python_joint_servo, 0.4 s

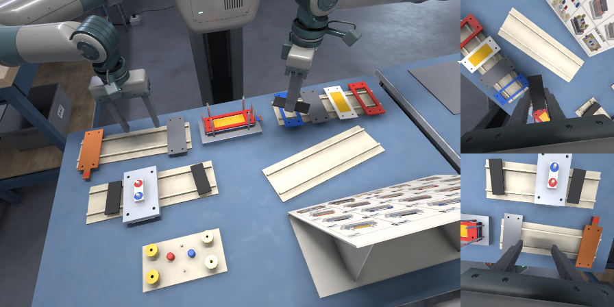R joints 79 63 -77 134 -92 96 -108, 437 -304 86, 0 0 -100, -3 -100 0, 76. L joints 94 34 -86 119 -86 92 -39, 516 112 147, 3 -4 -100, 83 -55 5, 35. Torso joints 655. Base. Camera 954 -119 603, -56 7 -82, 20 98 -5
right.servo_j([1.381, 1.101, -1.351, 2.336, -1.599, 1.671, -1.890])
right.gripper.move(0.076)
left.servo_j([1.645, 0.600, -1.499, 2.076, -1.495, 1.597, -0.673])
left.gripper.move(0.035)
torso.move(0.655)
base.move(0.000, 0.000, 0.000)

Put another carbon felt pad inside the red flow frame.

left.servo_j([1.670, 0.361, -1.501, 2.111, -1.524, 1.580, -0.028])
left.gripper.move(0.029)
